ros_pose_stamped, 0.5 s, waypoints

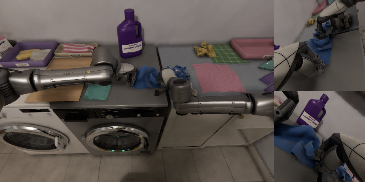R 659 -136 24, 43 4 -90, 90 9 43, 21, tips 16 33 134, 25 69 135, 7 69 135, -11 70 131. L 632 37 39, 2 -2 -100, -65 76 -3, 0, tips 18 -47 134, 27 -52 135, 7 -52 136, -11 -52 132. Base. Head 0 49. Camera 134 0 551, 66 0 -75, 0 -100 0
right_pose: {position: {x: 0.6594, y: -0.1358, z: 0.0241}, orientation: {x: 0.654, y: 0.724, z: 0.162, w: 0.148}}
right_gripper: {position: 0.0206}
right_thumb: {thumb_x: 0.0156, thumb_y: 0.0326, thumb_z: 0.1345}
right_index: {index_x: 0.0251, index_y: 0.0695, index_z: 0.1354}
right_middle: {middle_x: 0.0065, middle_y: 0.0694, middle_z: 0.1351}
right_ring: {ring_x: -0.0110, ring_y: 0.0701, ring_z: 0.1314}
left_pose: {position: {x: 0.6316, y: 0.0369, z: 0.0387}, orientation: {x: -0.348, y: 0.937, z: -0.014, w: 0.004}}
left_gripper: {position: 0.0000}
left_thumb: {thumb_x: 0.0179, thumb_y: -0.0467, thumb_z: 0.1344}
left_index: {index_x: 0.0273, index_y: -0.0524, index_z: 0.1352}
left_middle: {middle_x: 0.0069, middle_y: -0.0516, middle_z: 0.1357}
left_ring: {ring_x: -0.0113, ring_y: -0.0518, ring_z: 0.1316}
base: {forward: 0.0000, left: 0.0000, turn_left: 0.000}
head: {pan: 0.000, tilt: 0.851}

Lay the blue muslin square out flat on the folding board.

right_pose: {position: {x: 0.6276, y: -0.1336, z: 0.0211}, orientation: {x: 0.650, y: 0.733, z: 0.151, w: 0.133}}
right_gripper: {position: 0.0345}
right_thumb: {thumb_x: 0.0133, thumb_y: 0.0200, thumb_z: 0.1342}
right_index: {index_x: 0.0251, index_y: 0.0721, index_z: 0.1352}
right_middle: {middle_x: 0.0066, middle_y: 0.0720, middle_z: 0.1352}
right_ring: {ring_x: -0.0116, ring_y: 0.0726, ring_z: 0.1314}
left_pose: {position: {x: 0.6318, y: 0.0369, z: 0.0386}, orientation: {x: -0.347, y: 0.938, z: -0.014, w: 0.004}}
left_thumb: {thumb_x: 0.0203, thumb_y: -0.0674, thumb_z: 0.1260}
left_index: {index_x: 0.0222, index_y: -0.0407, index_z: 0.1303}
left_middle: {middle_x: 0.0061, middle_y: -0.0448, middle_z: 0.1321}
left_ring: {ring_x: -0.0114, ring_y: -0.0524, ring_z: 0.1316}
base: {forward: -0.0001, left: -0.0002, turn_left: 0.000}
